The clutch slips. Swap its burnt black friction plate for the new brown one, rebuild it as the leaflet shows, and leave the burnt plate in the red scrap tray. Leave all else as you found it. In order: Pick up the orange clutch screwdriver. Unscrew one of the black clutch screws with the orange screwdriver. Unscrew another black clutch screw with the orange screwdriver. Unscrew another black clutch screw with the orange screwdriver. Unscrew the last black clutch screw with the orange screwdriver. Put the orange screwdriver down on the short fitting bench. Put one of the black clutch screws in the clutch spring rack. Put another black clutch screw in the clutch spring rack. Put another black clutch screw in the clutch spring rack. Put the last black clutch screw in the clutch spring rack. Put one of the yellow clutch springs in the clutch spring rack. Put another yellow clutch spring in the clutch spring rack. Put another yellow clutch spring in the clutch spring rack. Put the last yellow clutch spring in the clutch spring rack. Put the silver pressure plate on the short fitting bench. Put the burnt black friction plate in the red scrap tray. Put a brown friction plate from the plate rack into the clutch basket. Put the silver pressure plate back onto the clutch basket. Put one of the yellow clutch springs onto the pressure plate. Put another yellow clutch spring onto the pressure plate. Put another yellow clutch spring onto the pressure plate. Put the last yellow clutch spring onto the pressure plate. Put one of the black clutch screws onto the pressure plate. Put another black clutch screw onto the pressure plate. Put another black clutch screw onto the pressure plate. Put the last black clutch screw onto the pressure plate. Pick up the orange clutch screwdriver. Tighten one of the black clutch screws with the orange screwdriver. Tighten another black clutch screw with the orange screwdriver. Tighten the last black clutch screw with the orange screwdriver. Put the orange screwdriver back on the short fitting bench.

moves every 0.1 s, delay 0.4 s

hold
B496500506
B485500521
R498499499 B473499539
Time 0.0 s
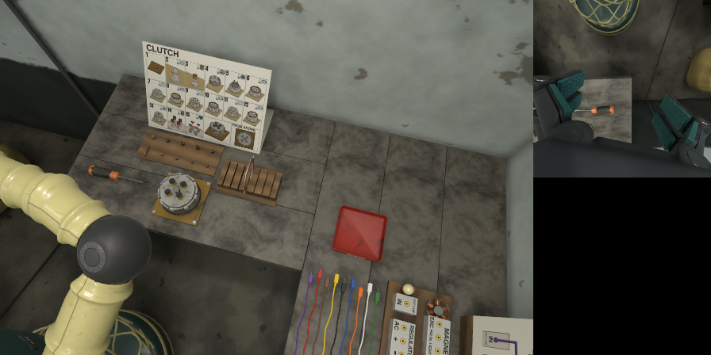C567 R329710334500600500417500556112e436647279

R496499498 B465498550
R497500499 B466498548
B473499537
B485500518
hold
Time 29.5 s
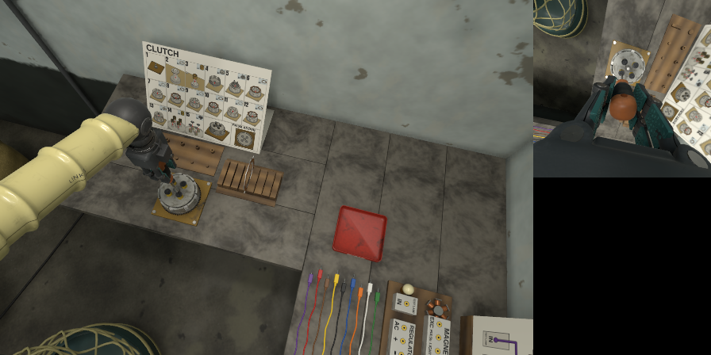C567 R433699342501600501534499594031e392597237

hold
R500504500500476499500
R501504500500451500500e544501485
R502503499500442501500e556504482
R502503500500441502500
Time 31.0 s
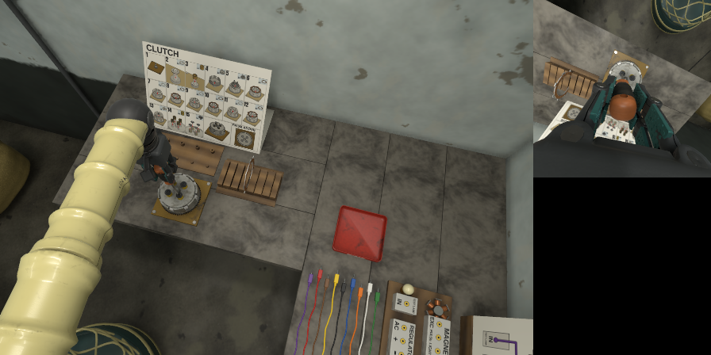C567 R433701342500600499400500503031e430607227

R500503500500441501500
R500503500500441501500e530527499
R500503500500442501500
R500503500499442501500
R500503500500443501500
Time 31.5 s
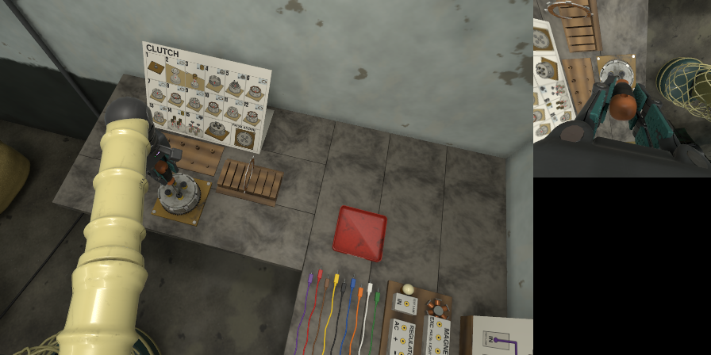C567 R433701342501600498442499419031e447618226

R499503500500444501500e522524500
R500503499499444501500
R501503499499444502500
R501499499500460501500
R500495500500483501500
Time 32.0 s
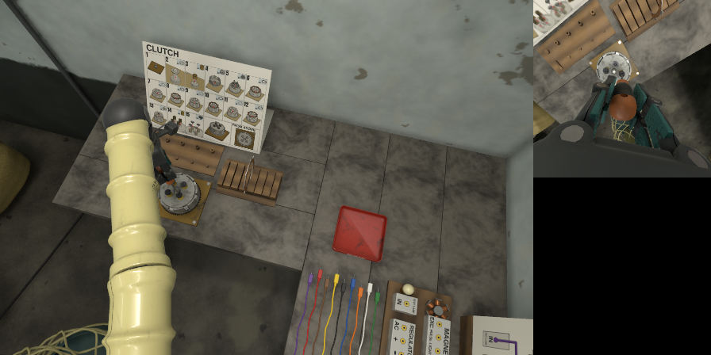C567 R433701342502600499543498410031e459630226

R500493501500512500500e498498501
R500494501499538500500
R499497501500551499500
R499498501500555499500e484480499
R500499500500556500500
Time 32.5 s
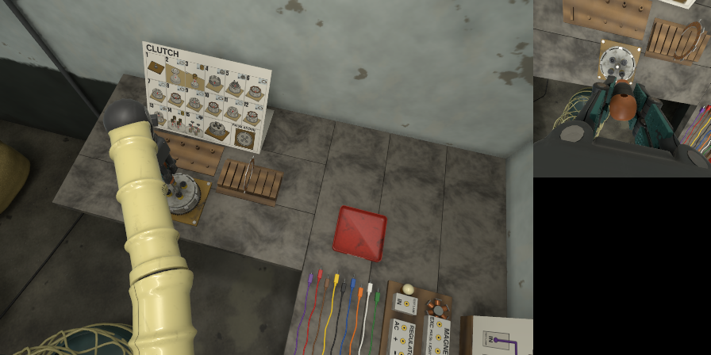C567 R433700342501600500593499462031e466637226

R501500500500555500500
R501499500500555499500
R500498500500557499500e479480498
R499498500500558499500
R501499499500558500500
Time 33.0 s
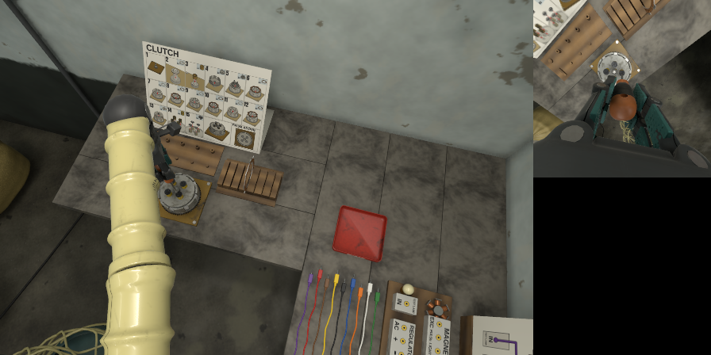C567 R433699342501600499531499405031e458629226

R500499500501557500500e474479499
R499499500500557499500
R500499500500558499500
R499499500500559499500e467479503
R499499499500558500500
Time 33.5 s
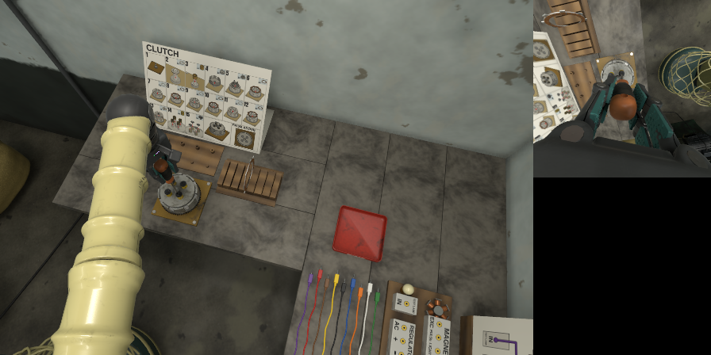C567 R433699342499600498424498434031e446617226

R500499499500558500500
R500500499500558500500
R499499500500558499500
R499499500500558499500e455487511
R499499500500558499500
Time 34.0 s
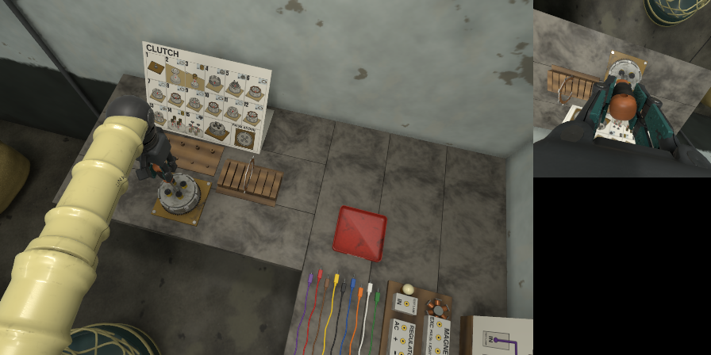C567 R433699342499600500403499526031e429606227

R499500500500558500500
R498500500500558500500
R498501499500546499500e462499513
R500505498500523499500
R502507498500506500500
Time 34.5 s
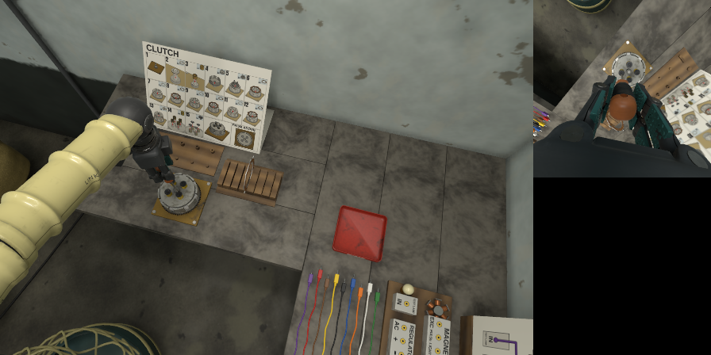C567 R433699342499600501490499599031e405598233

hold
R500501500500500500500
hold
hold
R501502500500475500500
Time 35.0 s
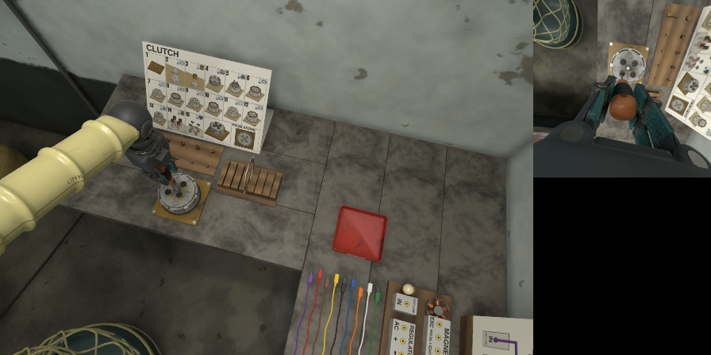C567 R433700341500600501542499591031e390598238

R501502499500451500500
R502502499500442501500
R501502500500441501500
R500502501499440501500e553512487
R500502501499441501500
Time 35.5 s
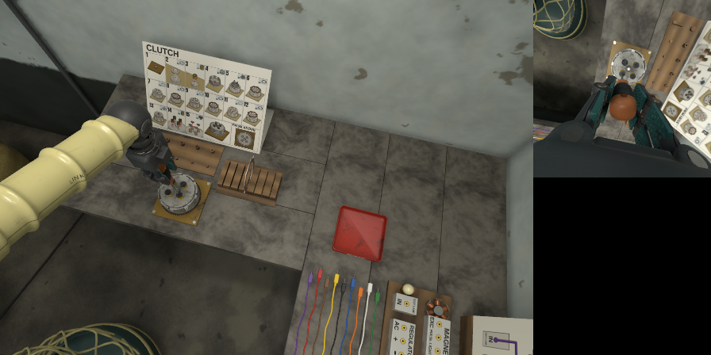C567 R433700341501600501520499598031e392598237

R501502500500441502500
R501503500500441502500
R500503500500440501500e546522492
R499503501500441501500
R500503501500441501500
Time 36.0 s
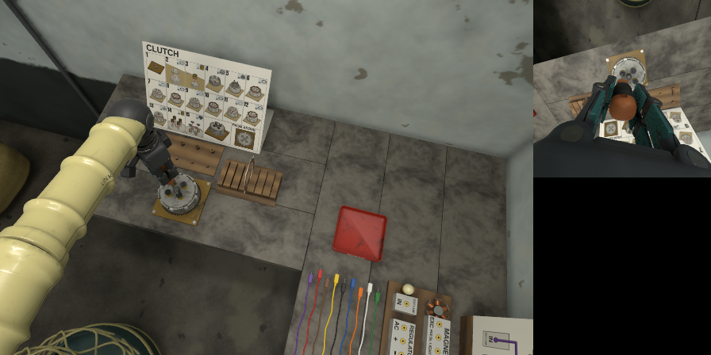C567 R433701342500600499423501563031e417602230

R500503501500441501500e538524497
R499503500500441501500
R500503500500441501500
R500503500500440501500e530526498
R499502500500441501500
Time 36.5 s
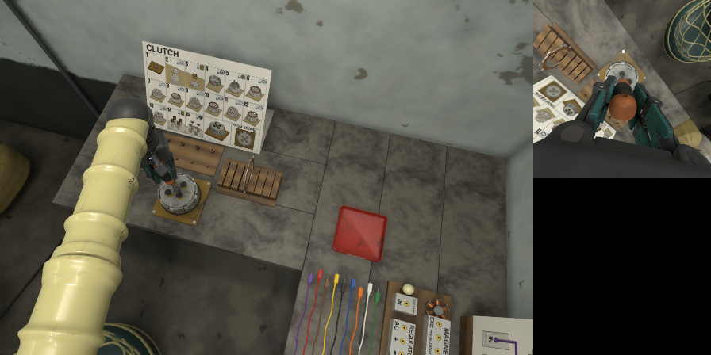C567 R433700342501600498408500461031e438612227

R500502500500442501500
R500502499500443501500e525524499
R499503499500444501500
R500503499499444501500
R500503499499443501500e519524501
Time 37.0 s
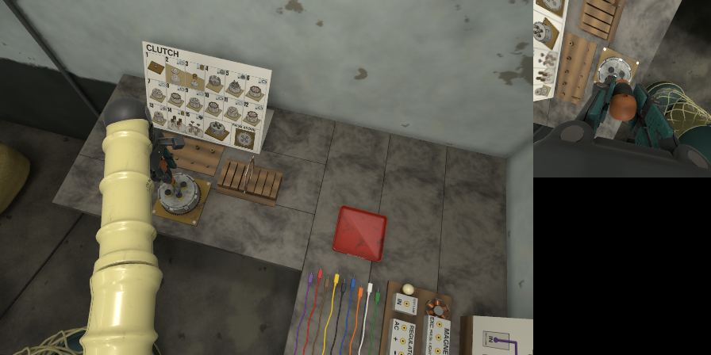C567 R433700342502600499482499402031e453624226

R500503499499444501500
R501499500499461501500
R500495501
R499494501499512500500
R499494501500537499500e490487501
